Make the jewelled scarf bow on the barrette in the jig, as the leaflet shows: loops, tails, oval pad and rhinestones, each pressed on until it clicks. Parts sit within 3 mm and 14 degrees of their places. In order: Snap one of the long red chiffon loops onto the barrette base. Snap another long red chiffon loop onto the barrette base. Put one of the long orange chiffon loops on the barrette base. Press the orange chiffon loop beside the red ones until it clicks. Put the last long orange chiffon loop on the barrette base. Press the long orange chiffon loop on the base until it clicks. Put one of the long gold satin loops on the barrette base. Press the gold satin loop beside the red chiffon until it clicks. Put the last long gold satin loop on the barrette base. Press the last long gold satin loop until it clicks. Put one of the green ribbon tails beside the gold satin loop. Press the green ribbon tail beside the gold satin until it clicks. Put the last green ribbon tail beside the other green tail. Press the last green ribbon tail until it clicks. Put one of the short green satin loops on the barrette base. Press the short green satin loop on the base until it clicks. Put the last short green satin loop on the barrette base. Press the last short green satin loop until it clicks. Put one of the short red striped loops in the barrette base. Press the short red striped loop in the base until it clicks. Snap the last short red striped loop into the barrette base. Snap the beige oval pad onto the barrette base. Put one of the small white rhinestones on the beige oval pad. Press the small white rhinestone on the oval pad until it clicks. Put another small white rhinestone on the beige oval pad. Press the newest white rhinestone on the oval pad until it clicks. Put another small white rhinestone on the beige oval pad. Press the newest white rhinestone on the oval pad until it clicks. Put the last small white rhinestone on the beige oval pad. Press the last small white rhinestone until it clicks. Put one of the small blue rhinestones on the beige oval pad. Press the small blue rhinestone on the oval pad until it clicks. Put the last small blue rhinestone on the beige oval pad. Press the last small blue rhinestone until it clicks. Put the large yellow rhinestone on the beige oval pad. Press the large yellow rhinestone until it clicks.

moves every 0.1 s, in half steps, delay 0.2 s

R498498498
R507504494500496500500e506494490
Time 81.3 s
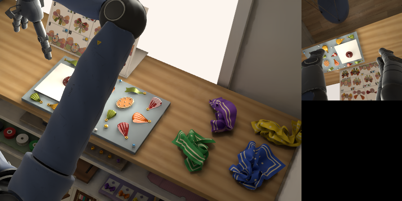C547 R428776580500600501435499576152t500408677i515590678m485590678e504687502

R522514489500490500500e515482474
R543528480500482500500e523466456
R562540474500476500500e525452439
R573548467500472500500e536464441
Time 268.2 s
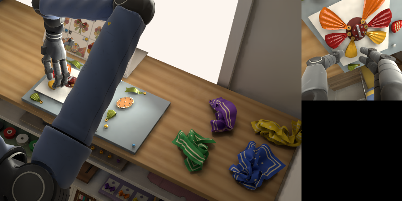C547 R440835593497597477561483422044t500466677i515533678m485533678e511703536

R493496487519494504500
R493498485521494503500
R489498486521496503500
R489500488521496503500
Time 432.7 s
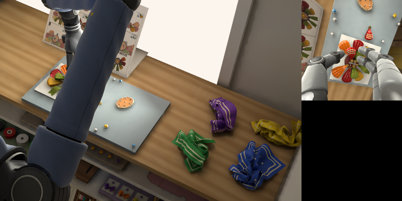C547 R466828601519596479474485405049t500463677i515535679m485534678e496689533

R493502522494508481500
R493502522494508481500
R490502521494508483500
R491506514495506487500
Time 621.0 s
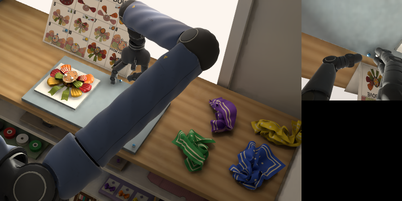C547 R517841603499600500401499515040t500516658i515578680m485579679e555713508

hold
Ri500509495m500512495
Rm500508496
Ri500507496m500507496
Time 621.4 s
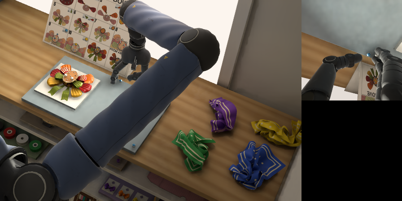C547 R517840603499600501401499515040t500516658i515581680m485576682e555713508

Ri500505496m500507495
Ri500502498m500508495
Ri500498501m500507497
Ri500493505m500503500
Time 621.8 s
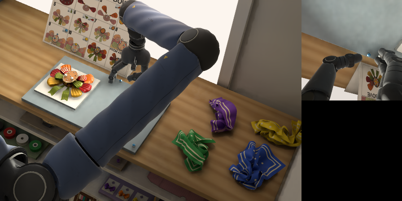C547 R517841603499600500401499515049t500516658i515589675m485586676e555713508

Rm500494505
hold
Ri500499500m500494503
Ri500501499
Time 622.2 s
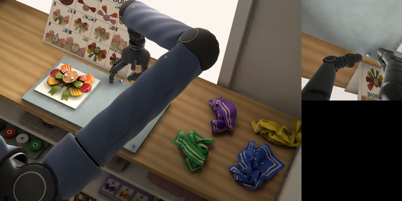C547 R517841603499600500401499515047t500516658i515584679m485588677e555713508

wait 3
Ri500501500
Ri500503500m500497499
Ri500503500
Ri500504500m500496500
Ri500504499m500494500
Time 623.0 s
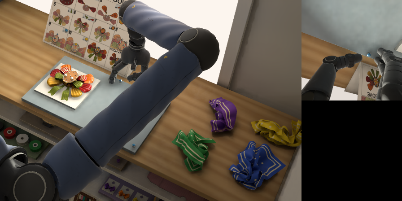C547 R517841603499600500401499515045t500516658i515587678m485581678e555713508

Ri500505499m500494500
Ri500504499m500494500
hold
Rm500498500
hold
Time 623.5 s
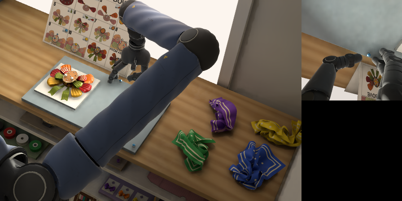C547 R517841603499600500401499515045t500516658i515593677m485573678e555713508

hold
R496496499
R496494499
R492492500
R488492501
R486496503
R486498503e492500510
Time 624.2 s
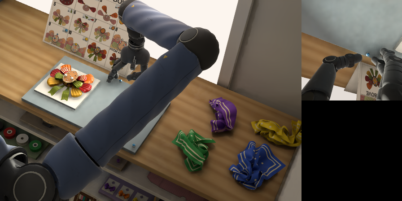C547 R516840603499600500401499516045t500516658i515593677m485573678e554713508

R488498501
R488498501
hold
R496498501
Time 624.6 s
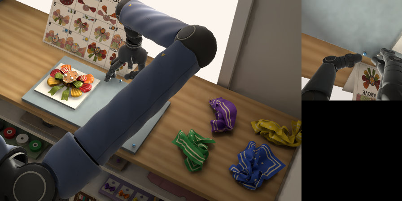C547 R514840604500600500401499515045t500516658i515593677m485573678e553712510

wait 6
R496498499
hold
hold
hold
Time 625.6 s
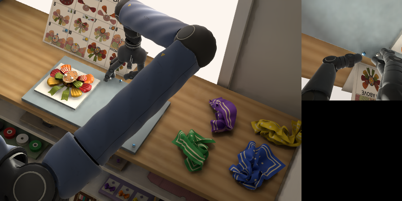C547 R513840604499600500401499515045t500516658i515593677m485573678e553712510

R500498498
R500500498
hold
R496500501
hold
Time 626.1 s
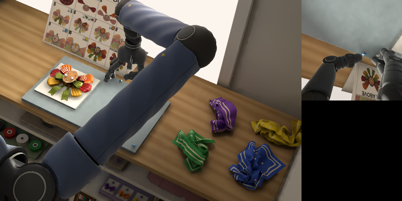C547 R513841604499600500401499515045t500516658i515593677m485573678e553712510

R498498498
hold
R498498498
hold
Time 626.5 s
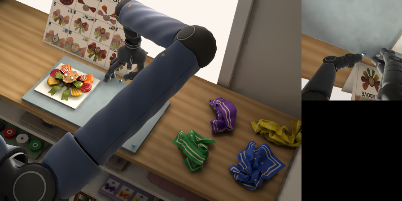C547 R513841604499600500401499516045t500516658i515593677m485573678e553713510

Rm500499500
hold
Rm500499500
hold
Rm500499500
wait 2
Ri500495501m500506500
hold
Rm500506500
Rm500504500
Rm500501500
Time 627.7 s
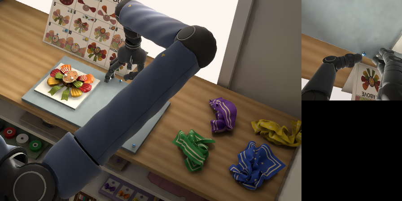C547 R513841604499600500401499515045t500516658i515589678m485577678e553713510

hold
Rm500498500
Ri500501501
Rm500498500
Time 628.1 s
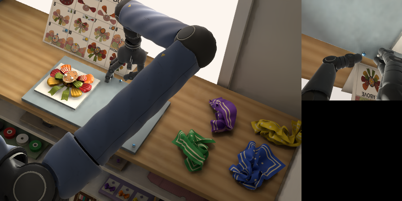C547 R513841604499600500401499515045t500516658i515588678m485579678e553713510

Rm500500499
Ri500499500m500501500
hold
hold
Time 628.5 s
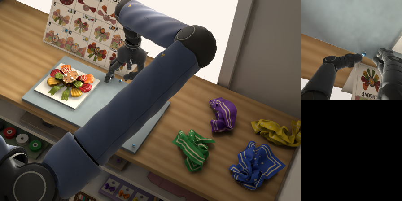C547 R513841604499600500401499515045t500516658i515590679m485577678e553713510

hold
Ri500499499
hold
hold
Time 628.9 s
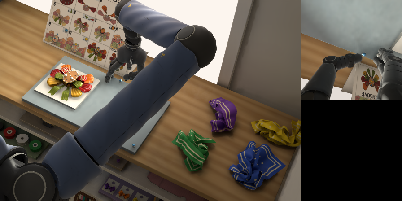C547 R513841604499600500401499515045t500516658i515589678m485578678e553713510

hold
Ri500501500
Ri500501501
Ri500494501
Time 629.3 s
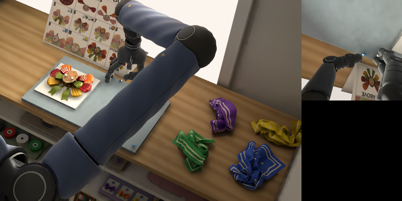C547 R513841604499600500401499515045t500516658i515588678m485578678e553713510

Ri500496500
Ri500498499
Ri500499498
hold
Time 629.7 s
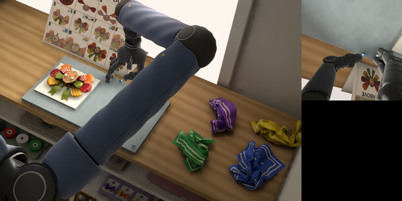C547 R513841604499600500401499515043t500516658i515584678m485578678e553713510

Ri500497499
Ri500494501
Ri500492502m500501500
Ri500491503
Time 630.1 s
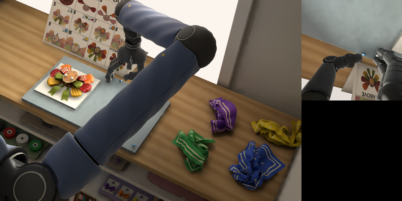C547 R513841604499600500401499515042t500516658i515582676m485578678e553713510

Ri500494504
hold
Ri500500502m500499500
Ri500505499
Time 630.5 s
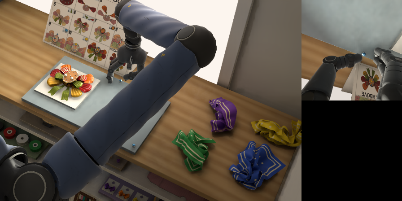C547 R513841604499600500401499515039t500516657i515576680m485579678e553712510

Ri500510497m500498500
Ri500510495
hold
Ri500506495
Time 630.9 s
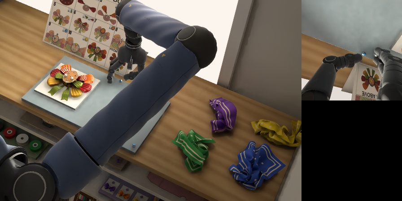C547 R513841604499600500401499515041t500516658i515581679m485578678e553713510

Ri500499500m500501500
Ri500496502
Ri500494503
hold
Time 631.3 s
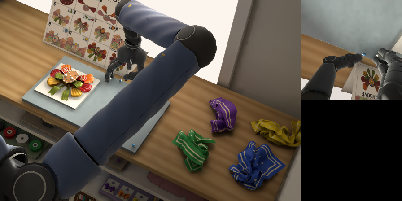C547 R513841604499600500401499515043t500516658i515586675m485578678e553713510

Ri500494502
Ri500493503m500501500
Ri500493503
Rm500502500
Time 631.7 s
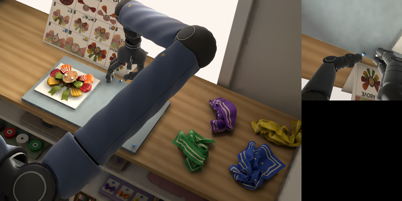C547 R513841604499600500401499515041t500516658i515581678m485578678e553713510

Ri500498501
Ri500500499
Ri500503498m500499500
Ri500505496m500497500
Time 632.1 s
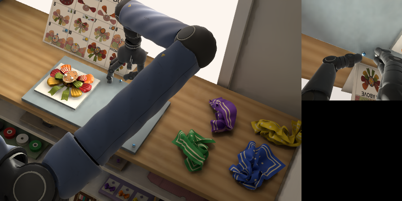C547 R513841604499600500401499515041t500516658i515578680m485580678e553713510

Ri500507496m500496500
Ri500507497m500495500
Ri500504499m500497500
Ri500498502m500501500
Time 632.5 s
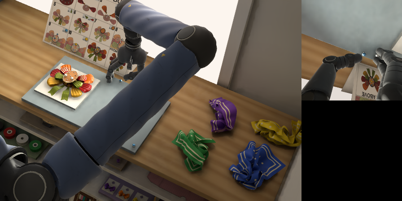C547 R513841604499600500401499515042t500516658i515583676m485577678e553713510

Ri500496503m500503500
Ri500495502m500503500
Ri500497501m500503500
Ri500497501
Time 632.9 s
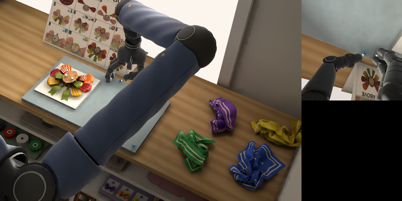C547 R513841604499600500401499515042t500516657i515583677m485577678e553713510

Ri500496501m500502500
Ri500496502
Ri500496502
Ri500498501m500499500
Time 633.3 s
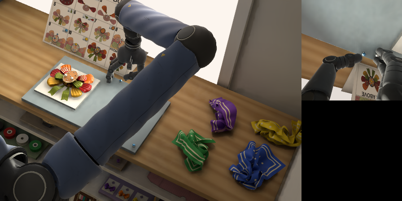C547 R513841604499600500401499515041t500516658i515580678m485580678e553713510

Ri500501500m500498500
Ri500499499m500497501
Ri500500498m500497501
Ri500502497
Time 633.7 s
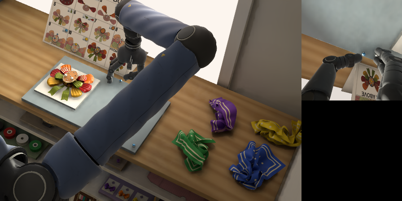C547 R513841604499600500401499515040t500516658i515579679m485579678e553713510

Ri500503497m500498500
Ri500503498
Ri500502500m500500499
hold
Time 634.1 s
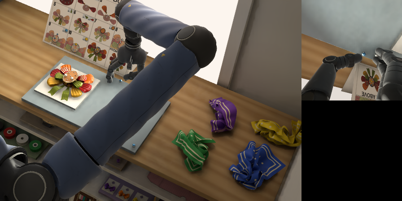C547 R513841604499600500401499515040t500516658i515580676m485577678e553713510

hold
Ri500495504m500503500
Ri500493505m500504501
hold
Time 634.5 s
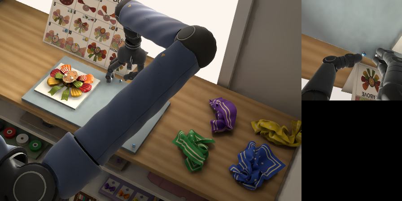C547 R513841604499600500401499515041t500516657i515582676m485577678e553713510

Ri500492503
Ri500493501m500498501
Ri500499499m500496500
Ri500505496m500498499
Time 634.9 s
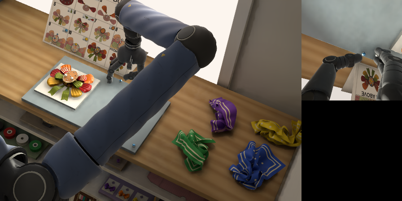C547 R513841604499600500401499515041t500516658i515578680m485581679e553713510

Ri500507496m500501498
Ri500506495m500501497
hold
Ri500500499m500500499
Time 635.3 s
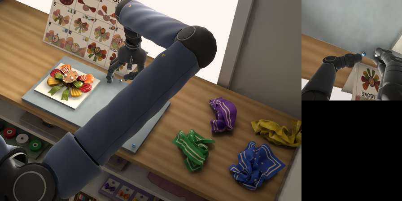C547 R513841604499600500401499516042t500516658i515581677m485579678e553713510

Ri500496503m500500502
Ri500494505m500496504
Ri500493505m500493505
Ri500493505m500495504
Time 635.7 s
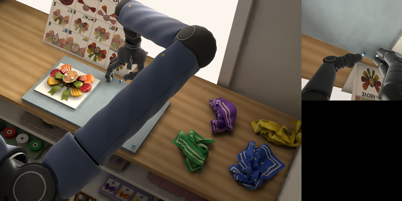C547 R513841604499600500401499515042t500516657i515581676m485579677e553713510

Ri500493504m500497502
Ri500494501m500499499
Ri500501498m500505496
Ri500507496m500507496
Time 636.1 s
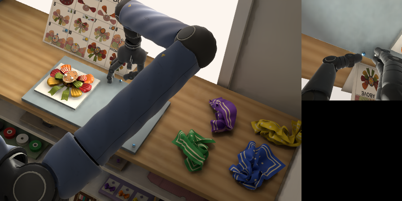C547 R513840604499600501401499515038t500516658i515577681m485576681e553713510

Ri500507496m500507496
Ri500506495m500505496
Ri500504496m500501498
Ri500500498m500497500
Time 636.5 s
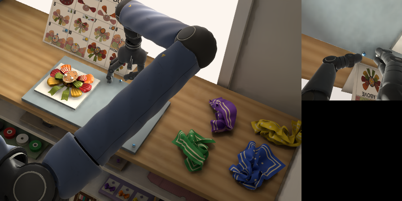C547 R513841604499600500401499515043t500516658i515582677m485582676e553713510

Ri500496502m500492504
Ri500494505m500493505
Ri500493505m500493505
Rt500499502i500498502m500498502
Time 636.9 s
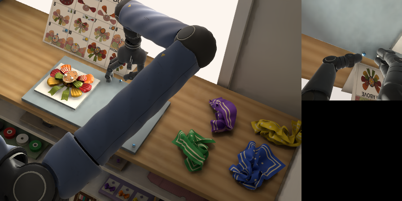C547 R513841604499600500401499515041t500516658i515581676m485579677e553713510

R498496498i500498501
Ri500500499
R498494500i500501499
Ri500502498
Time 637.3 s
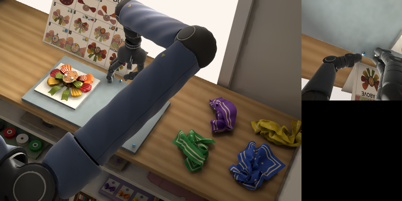C547 R513841604499600500401499515039t500515659i515577679m485577680e553712510

R498494498i500503498
Ri500503498
R498496498i500503500
hold
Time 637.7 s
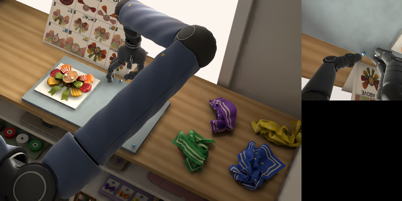C547 R513840604499600500401499515040t500515659i515579677m485576680e553712510

hold
hold
Ri500496501
hold
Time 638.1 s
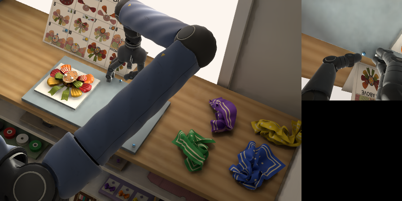C547 R513840604499600500401499515041t500515659i515582677m485576680e553712510

Ri500497501
Ri500498501
hold
hold
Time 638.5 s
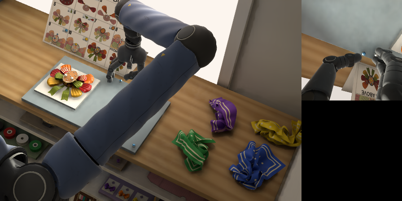C547 R513840604499600500401499515040t500515660i515578678m485576680e553712510

Ri500501500
hold
hold
hold
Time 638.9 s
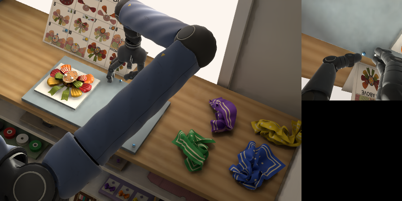C547 R513840604499600500401499515040t500515660i515578679m485576680e553712510

hold
hold
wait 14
R498500498
hold
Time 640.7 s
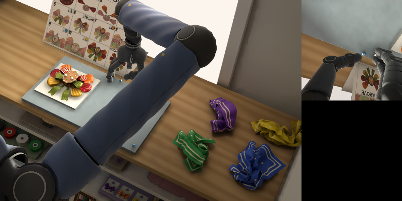C547 R513840604499600500401499515040t500515660i515578679m485576680e553712510

R498502498i500500499
Ri500501499
R498500500
hold
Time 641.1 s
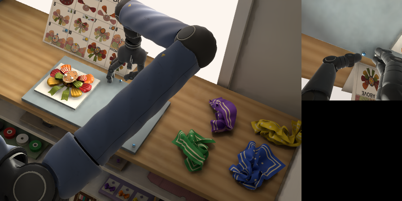C547 R513841604499600500401499515040t500515660i515578678m485576680e553713510

hold
hold
Rm500502498
Ri500499501
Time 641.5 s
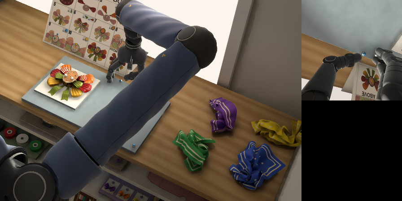C547 R513841604499600500401499515040t500515660i515579678m485576680e553713510

Ri500498501
Ri500498502
Rm500498500
Ri500500501m500497500
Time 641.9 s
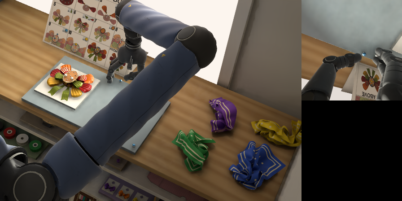C547 R513841604499600500401499515041t500515660i515578679m485578678e553713510

Ri500504499m500496500
Ri500507498m500494501
Rm500493501
Ri500506498m500493501
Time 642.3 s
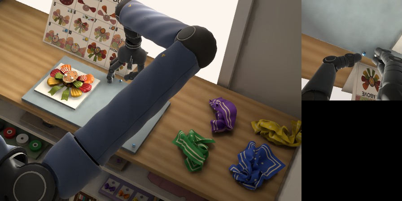C547 R513841604499600500401499515040t500515660i515581679m485574678e553713510

Ri500501500
R498498498i500499500
Rm500496500
Rm500497500
Ri500499500m500499499
Rm500501499
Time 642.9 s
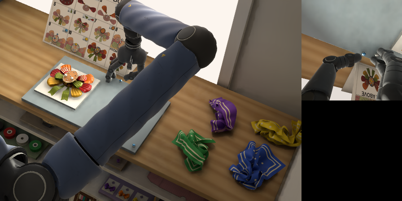C547 R513841604499600501401499515039t500515659i515584678m485569678e553713510

Rm500503499
Rm500503500
Rm500501500
Ri500501500m500500501
Rm500501501
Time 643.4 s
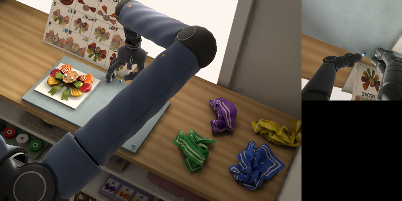C547 R513841604499600500401499515040t500515659i515583678m485571678e553713510

hold
Rm500502500
Rm500504500
Rm500505499
Rm500506499
hold
Rm500501500
